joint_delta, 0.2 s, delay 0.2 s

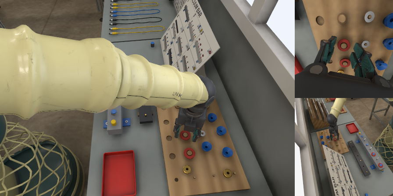R joints 140 33 2 93 -35 -48 -38, 761 -493 44, 0 0 -100, 68 -74 0, 51. Torso joints 530. Camera 485 -692 668, 31 52 -80, 84 -54 -3

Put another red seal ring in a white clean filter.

R487499501500499513502500
